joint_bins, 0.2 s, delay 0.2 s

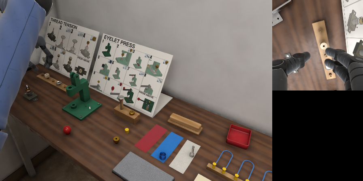R joints 127 -19 -113 75 -68 42 -160, 667 367 106, -1 -6 -100, 96 -27 1, 35, tips 0 -29 177, 15 28 178, -15 29 178. Torso joints 456. Base. Camera 103 -750 763, 63 51 -58, 63 -78 0

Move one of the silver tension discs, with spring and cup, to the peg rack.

130 137 137 149 130 121 136 60 128 128 128 128 128 128 128 128 128 128 128 128 128
